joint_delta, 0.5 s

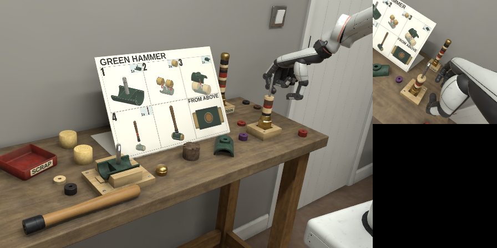R joints 19 2 113 30 52 -74, 593 -39 127, -1 17 -99, 95 31 4, 23, tips 24 35 155, 24 98 157, 9 62 105, -14 57 94, -30 55 84. Torso joints 430. Base. Camera -366 848 561, 80 -44 -41, -45 -89 7

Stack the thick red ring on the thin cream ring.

R562478575542467355499t500499500i500500500m500500499r500500499l500501499 B500500500
